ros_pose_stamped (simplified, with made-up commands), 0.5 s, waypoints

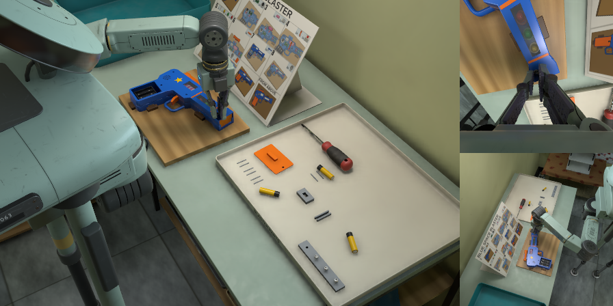R 592 148 76, 0 0 -100, 93 -37 0, 8. Base. Camera -41 -734 1004, 43 56 -71, 78 -62 -3
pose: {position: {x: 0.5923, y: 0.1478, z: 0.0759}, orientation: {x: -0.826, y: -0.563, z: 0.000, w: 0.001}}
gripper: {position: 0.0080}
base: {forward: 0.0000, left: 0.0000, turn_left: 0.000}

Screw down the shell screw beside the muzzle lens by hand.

pose: {position: {x: 0.5881, y: 0.1545, z: 0.0758}, orientation: {x: -1.000, y: -0.015, z: -0.001, w: 0.001}}
gripper: {position: 0.0000}
